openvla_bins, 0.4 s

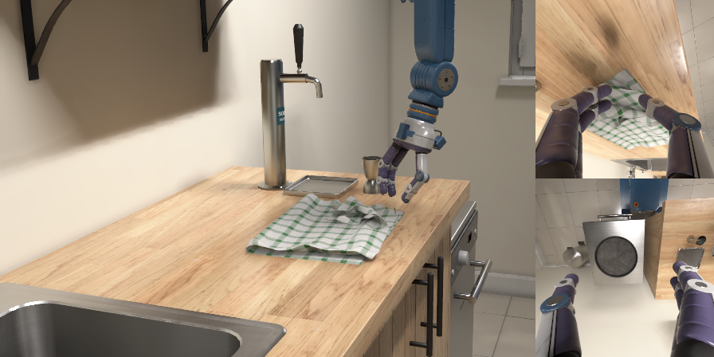R 375 -466 1904, 4 97 23, -40 23 -89, 126, tips 0 -75 146, 12 74 147, -12 74 147. L 259 25 1486, -29 95 10, 50 24 -83, 37, tips 0 28 145, 12 -26 147, -12 -26 146. Camera 1340, -4 -97 -23

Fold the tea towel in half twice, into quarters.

128 128 128 128 128 128 255 128 128 128 128 128 128 128 128 128 124 128 128 136 95 112 48 128 122 128 128 134 128 128 132 128
